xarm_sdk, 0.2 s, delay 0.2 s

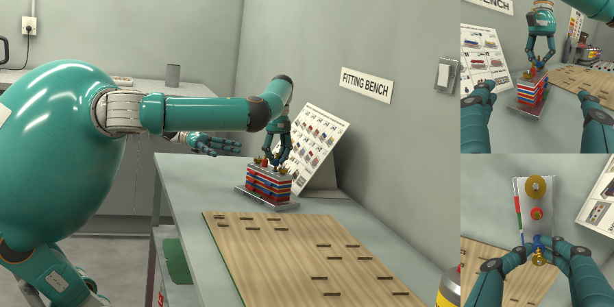R 632 -169 144, 3 -4 -100, 100 7 3, 9, tips 0 -13 145, 12 12 146, -12 12 146. L 556 10 129, 42 -90 -9, -91 -42 0, 126, tips 0 75 145, 12 -74 147, -12 -74 147. Base. Camera -487 -1551 583, 55 80 -24, 84 -54 11
right.set_servo_cartesian([631.9, -169.3, 144.1, 178.4, 2.4, 94.2])
right.set_gripper_position(58)
right.move_thumb(0.0, -13.4, 144.7)
right.move_index(11.5, 12.0, 145.9)
right.move_middle(-11.5, 12.4, 145.8)
left.set_servo_cartesian([555.7, 9.6, 129.1, -178.4, -84.8, -66.7])
left.set_gripper_position(850)
left.move_thumb(0.0, 75.1, 145.5)
left.move_index(11.5, -74.1, 146.5)
left.move_middle(-11.5, -74.1, 146.5)
base.move(0.0, 0.0, 0.0)

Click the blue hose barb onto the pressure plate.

right.set_servo_cartesian([631.2, -168.2, 142.8, 178.4, 2.4, 94.2])
right.set_gripper_position(0)
right.move_thumb(0.0, 7.7, 133.7)
right.move_index(11.5, -4.0, 138.9)
right.move_middle(-11.5, -5.6, 137.8)
left.set_servo_cartesian([555.6, 9.7, 128.9, -178.5, -84.8, -66.6])
base.move(-0.1, -0.1, 0.0)
